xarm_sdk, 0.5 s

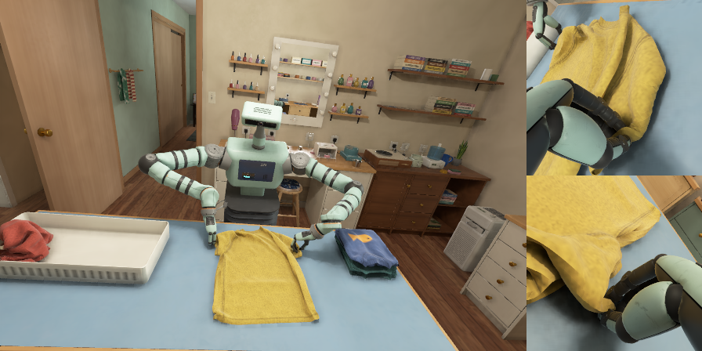R 443 -190 811, 0 0 -100, 98 17 0, 0, tips 14 38 101, 18 49 104, 4 45 103. L 478 191 814, 1 -1 -100, 17 98 -1, 1, tips 14 -36 102, 17 -49 104, 3 -49 104. Base. Camera 1271 -110 1514, -91 12 -41, 8 99 11
right.set_servo_cartesian([442.5, -190.0, 810.8, 179.9, 0.1, 100.0])
right.set_gripper_position(0)
right.move_thumb(13.9, 37.6, 101.3)
right.move_index(17.9, 49.0, 103.9)
right.move_middle(3.7, 45.5, 102.9)
left.set_servo_cartesian([478.2, 190.8, 813.7, -179.6, 0.5, 170.0])
left.set_gripper_position(5)
left.move_thumb(13.6, -35.7, 101.9)
left.move_index(17.2, -48.6, 104.4)
left.move_middle(3.1, -49.1, 104.0)
base.move(0.0, 0.0, 0.0)

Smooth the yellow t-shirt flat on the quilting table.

right.set_servo_cartesian([441.5, -192.5, 818.8, 179.9, 0.0, 103.5])
right.move_thumb(14.8, 48.4, 96.9)
right.move_index(16.4, 36.4, 100.7)
right.move_middle(3.6, 42.7, 102.0)
left.set_servo_cartesian([476.0, 197.1, 819.1, -180.0, 0.2, 172.6])
left.set_gripper_position(0)
left.move_thumb(14.6, -46.8, 97.9)
left.move_index(17.2, -37.5, 100.4)
left.move_middle(3.9, -43.9, 102.3)
